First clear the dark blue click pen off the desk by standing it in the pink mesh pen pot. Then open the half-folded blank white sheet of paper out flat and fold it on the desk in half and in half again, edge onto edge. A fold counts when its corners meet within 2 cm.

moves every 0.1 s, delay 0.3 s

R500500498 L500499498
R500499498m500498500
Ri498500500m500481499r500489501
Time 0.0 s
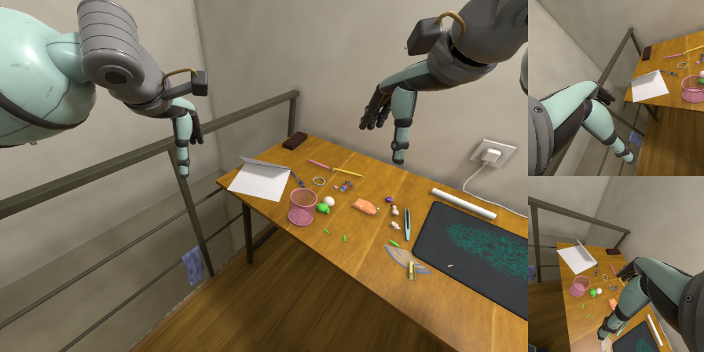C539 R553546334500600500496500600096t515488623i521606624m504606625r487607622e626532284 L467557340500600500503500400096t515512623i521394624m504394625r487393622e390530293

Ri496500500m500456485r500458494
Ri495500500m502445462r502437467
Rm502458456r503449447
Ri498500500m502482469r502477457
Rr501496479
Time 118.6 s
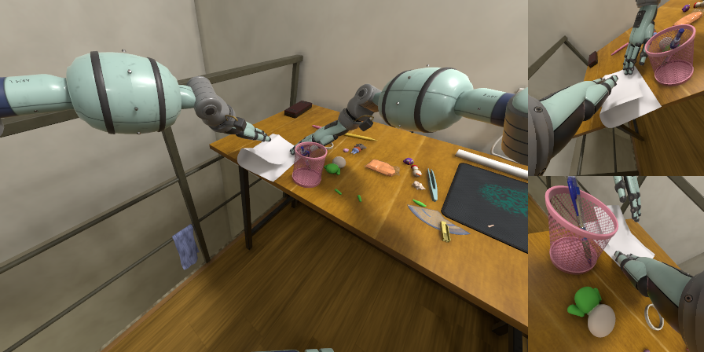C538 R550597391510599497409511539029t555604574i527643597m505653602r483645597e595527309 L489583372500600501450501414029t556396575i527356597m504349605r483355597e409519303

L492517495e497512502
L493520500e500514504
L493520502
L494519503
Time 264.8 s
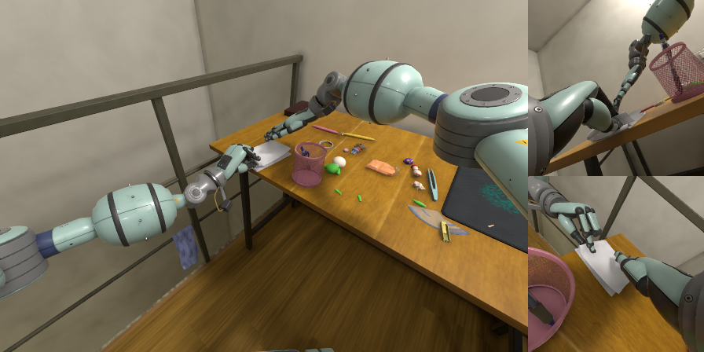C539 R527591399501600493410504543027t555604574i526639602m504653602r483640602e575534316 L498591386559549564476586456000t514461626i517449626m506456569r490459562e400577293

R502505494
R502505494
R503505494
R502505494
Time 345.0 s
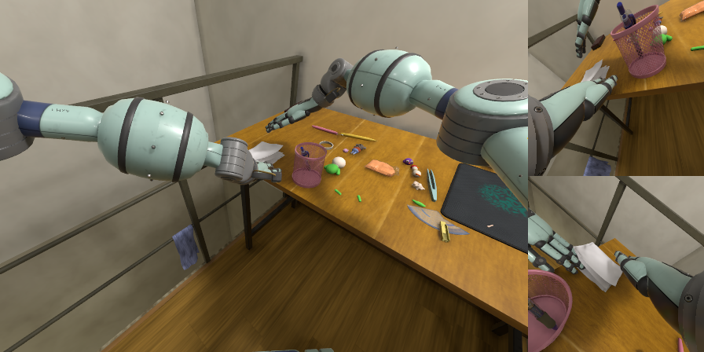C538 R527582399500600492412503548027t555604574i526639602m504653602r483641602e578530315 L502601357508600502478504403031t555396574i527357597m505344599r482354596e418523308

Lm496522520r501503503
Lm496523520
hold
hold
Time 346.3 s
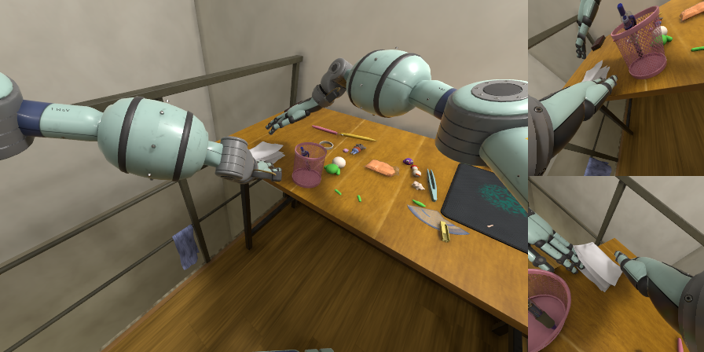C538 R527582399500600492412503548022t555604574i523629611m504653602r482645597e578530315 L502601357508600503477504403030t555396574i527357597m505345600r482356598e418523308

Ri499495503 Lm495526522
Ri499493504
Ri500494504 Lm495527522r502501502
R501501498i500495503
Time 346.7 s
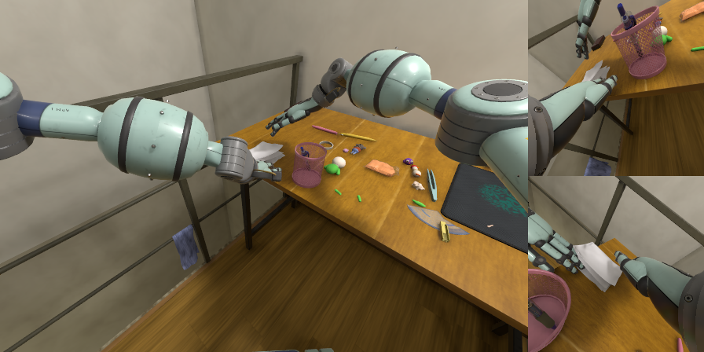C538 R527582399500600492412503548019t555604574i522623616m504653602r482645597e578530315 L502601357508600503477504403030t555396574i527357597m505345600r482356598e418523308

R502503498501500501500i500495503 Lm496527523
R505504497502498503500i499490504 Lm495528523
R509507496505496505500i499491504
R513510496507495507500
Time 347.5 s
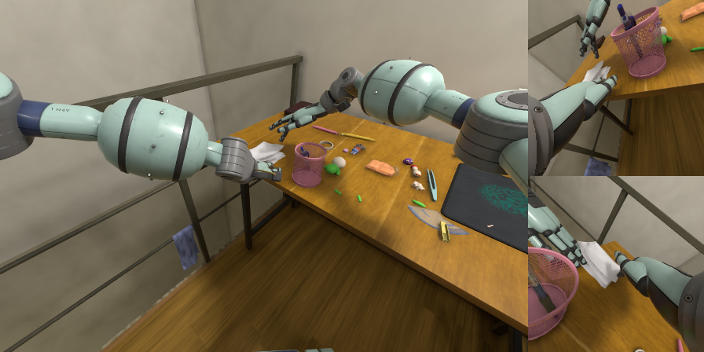C538 R532586399490600501410491542010t555604574i521606624m504653602r482645597e588534313 L502601357508600503477505403030t555396574i527357597m504345600r482355598e418523308

R503503498i500499501
Ri500498501
Lm496529523
Ri500501500 Lr499499500
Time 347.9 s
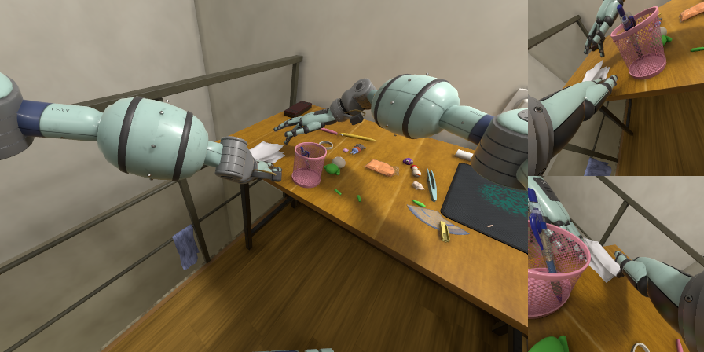C538 R535588398484598507409482537010t555604574i521605624m504653602r482645597e594538311 L502601357508600503477505403030t555396574i527357597m504346601r484356598e418523308

hold
Lm497530523
hold
hold
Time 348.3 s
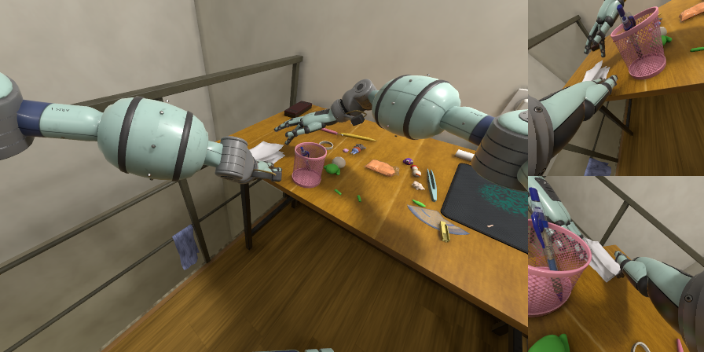C538 R535588398484598507409482537010t555604574i521605624m504653602r482645597e594538311 L502601357508600503477505403030t555396574i527357597m504346601r483355597e418523308

hold
R498500499
R496499499
R494497500
R493497501
R492500501
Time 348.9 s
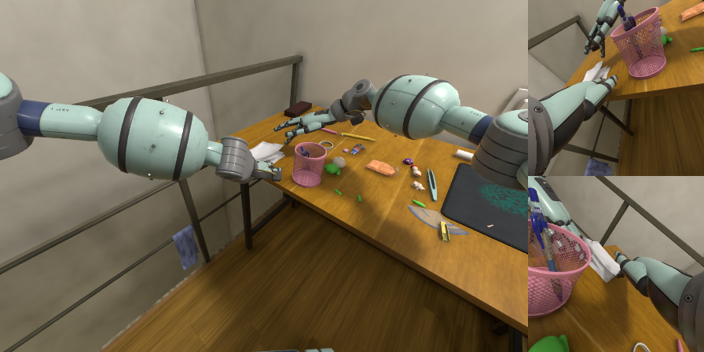C538 R534588398484598507409482537010t555604574i521605625m504653602r482645597e593538311 L502601357508600503477505403030t555396574i527357597m504346601r483355598e418523308

R492503500
R493507499
R496509499 Lm498529523
R499510498
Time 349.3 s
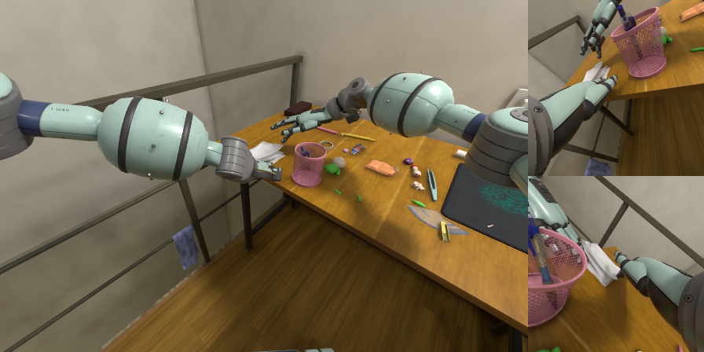C538 R531587399484598507409482537010t555604574i521605625m504653602r482645597e591538312 L502601357508600503477505403030t555396574i527357597m504346601r483355598e418523308

R501510498
R501510497
R501509497
R501508497
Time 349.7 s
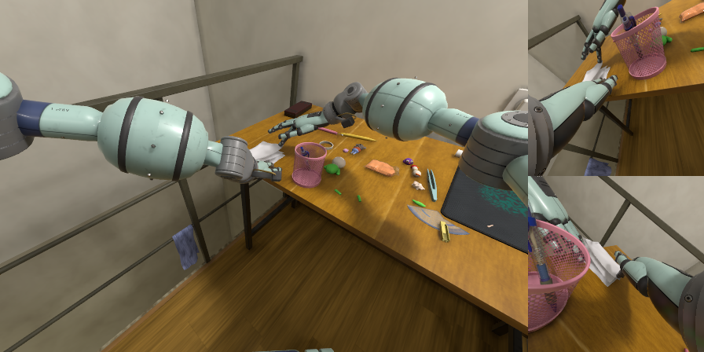C538 R530591399484598507409483537010t555604574i521605625m504653602r482645597e590540313 L502601357508600503477505403030t555396574i527357597m504346601r483355598e418523308

R500508497
R500507498
R500506498
R500505498
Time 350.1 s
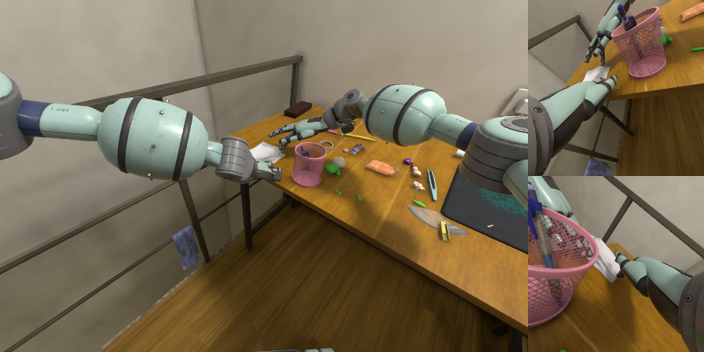C538 R530594398484598507409482537010t555604574i521605625m504653602r482645597e591541312 L502601357508600503477505403030t555396574i527357597m504346601r483355598e418523308

R500504499
R500503499 Lm497530523
hold
hold
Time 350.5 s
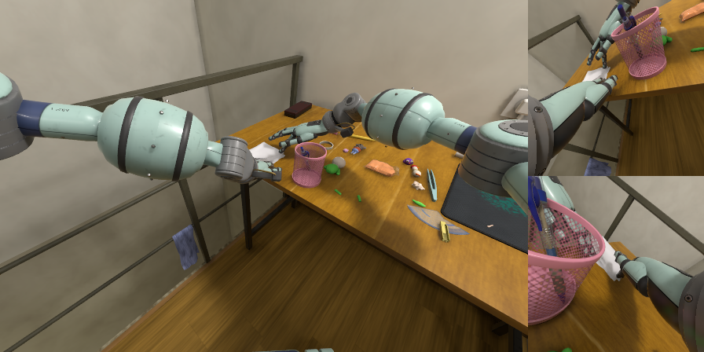C538 R531597398484598507409482537010t555604574i521605625m504653602r482645597e591542312 L502601357508600503477505403030t555396574i527357597m504346601r483355598e418523308

R500501499
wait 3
R499502499
R498502499
R497502500
R496502500
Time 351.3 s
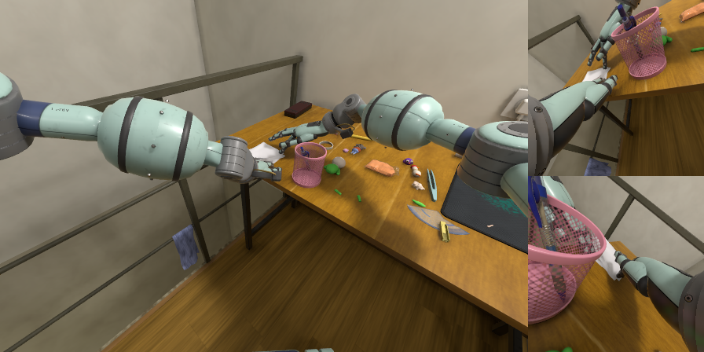C538 R530597398484598507409482537010t555604574i521605624m504653602r482645597e591543312 L502601357508600503477505403030t555396574i527357597m504346601r483355598e418523308

R495502500
R494502500
R494502500
R495502500
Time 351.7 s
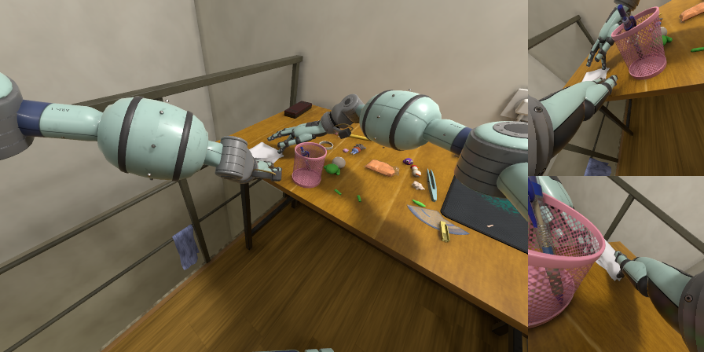C538 R529597399483598507409482537010t555604574i520605624m504653602r482645597e590543313 L502601357508600503477505403030t555396574i527357597m504346601r483355598e418523308

R495502500
hold
R497502499
hold
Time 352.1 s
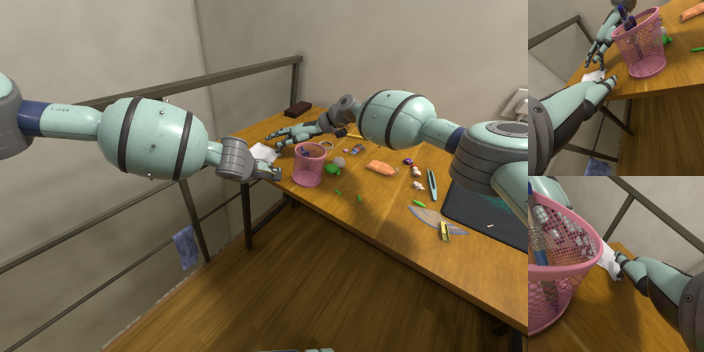C538 R527597400483598507409482537010t555604574i520605624m504653602r482645597e588543314 L502601357508600503477505403030t555396574i527357597m504346601r483355598e418523308

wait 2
R501502498 Lm498530523
R503502498
R506502497
R508501497
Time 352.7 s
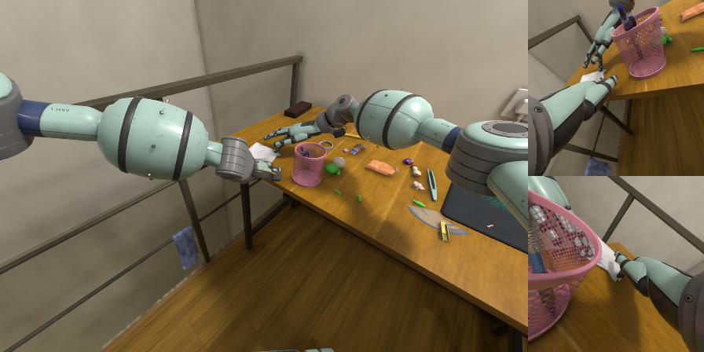C538 R526597400483598507409482537010t555604574i520605624m504653602r482645597e587543314 L502601357508600503477505403030t555396574i527357597m504346601r483355598e418523308

R509501496500499499500
R508501496
R509501495500498499500
R509501495
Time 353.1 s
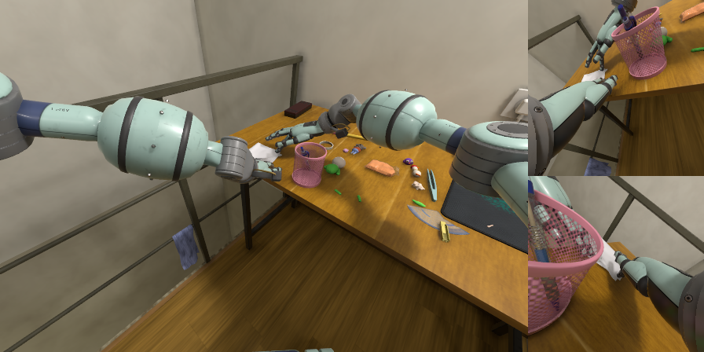C538 R529597399483598507409482537011t555604574i520606624m504653602r482645597e590543313 L502601357508600503477505403030t555396574i527357597m504346601r483355598e418523308

R508501494499498500500
R507501494
R507501494500499500500
R507501494500499499500
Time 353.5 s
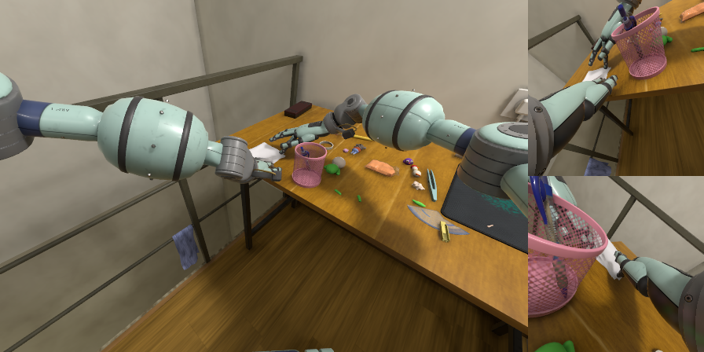C538 R532597398484598507408482535011t555604574i521607624m504653602r482645597e592543312 L502601357508600503477505403030t555396574i527357597m505346601r483355598e418523308

R505501495
R503501497499499500500
R502501498 Lm497529523
hold
